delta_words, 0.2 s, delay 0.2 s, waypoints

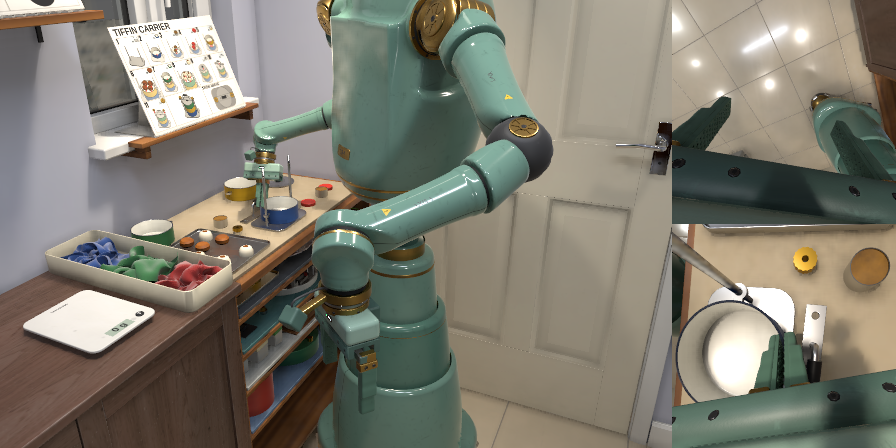R -244 646 1661, -9 89 -45, -98 -1 19, 4. L 1 530 678, 0 100 0, -41 0 91, 110. Base. Camera 1489, -1 40 92, 100 3 0

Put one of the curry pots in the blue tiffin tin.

R right 1 near 1 tipaway 0 open 16 L right 0 tipaway 0 B500500501
